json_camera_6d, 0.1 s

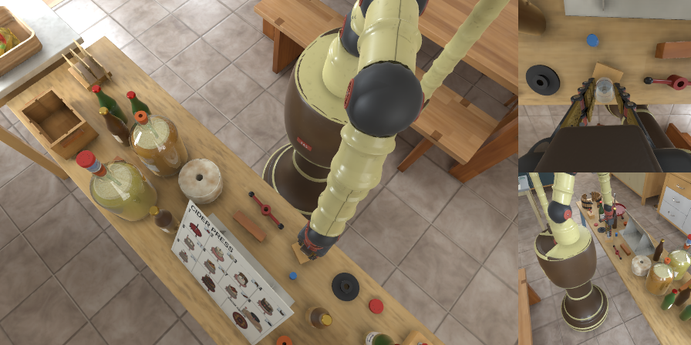R 161 246 1088, 0 36 93, -74 -62 25, 37. Base. Camera 1191, 0 -36 -93
{"arm": {"position": [0.161, 0.246, 1.088], "rotation": [-0.671, 0.693, -0.265, -0.741, -0.625, 0.245], "gripper": 0.037}, "base": [0.000, 0.000, 0.000]}

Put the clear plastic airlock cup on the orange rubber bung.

{"arm": {"position": [0.161, 0.240, 1.074], "rotation": [-0.671, 0.692, -0.265, -0.741, -0.624, 0.246], "gripper": 0.000}, "base": [0.000, 0.000, 0.000]}
